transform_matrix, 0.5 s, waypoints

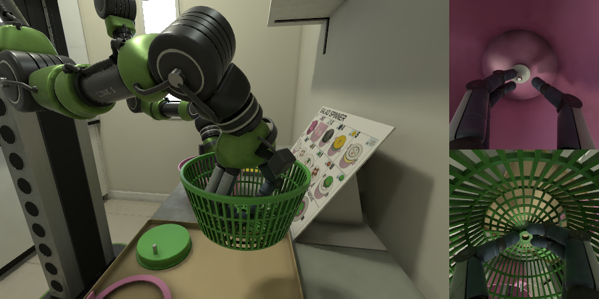R 688 -308 144, 0 -1 -100, -70 -71 0, 12, tips 0 -15 129, 12 12 130, -12 16 131. L 547 -28 44, -1 -3 -100, 65 -76 1, 24, tips 0 21 145, 12 -20 147, -12 -20 146. Base. Camera 727 -580 336, -24 93 -29, 97 25 -1
right matrix: 0.712 -0.702 0.002 0.688 -0.702 -0.712 -0.006 -0.308 0.005 0.003 -1.000 0.144; gripper: 0.012; thumb: 0.000 -0.015 0.129; index: 0.012 0.012 0.130; middle: -0.012 0.016 0.131
left matrix: 0.757 0.654 -0.008 0.547 0.653 -0.757 -0.025 -0.028 -0.022 0.014 -1.000 0.044; gripper: 0.024; thumb: 0.000 0.021 0.145; index: 0.012 -0.020 0.147; middle: -0.012 -0.020 0.146
base: 0.000 0.000 0.000

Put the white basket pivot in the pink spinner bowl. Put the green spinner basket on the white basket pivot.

right matrix: 0.712 -0.702 0.002 0.688 -0.702 -0.712 -0.007 -0.308 0.006 0.004 -1.000 0.145; gripper: 0.000; thumb: 0.000 -0.012 0.128; index: 0.012 0.009 0.129; middle: -0.012 0.009 0.127
left matrix: 0.757 0.653 -0.009 0.547 0.653 -0.757 -0.025 -0.028 -0.023 0.013 -1.000 0.068
